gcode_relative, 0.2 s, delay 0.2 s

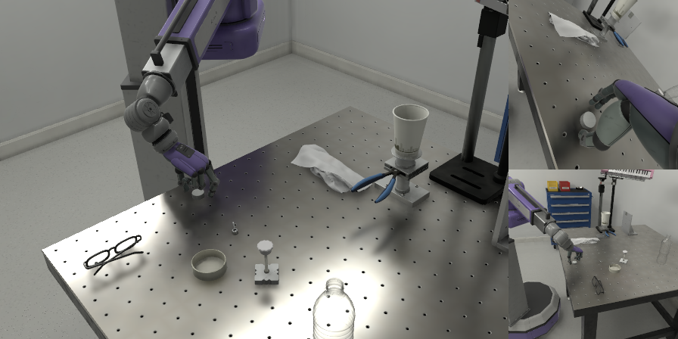R 38 -528 22, 0 0 -100, 98 -20 0, 52, tips 15 14 122, 23 81 123, 7 81 123, -8 32 78, -18 32 70. Camera 336 -1621 805, -12 83 -55, 99 11 -5

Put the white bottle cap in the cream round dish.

G91 G1 X-0.1 Y-0.1 Z-1.5 A0.0 B0.0 C0.0 S52.3
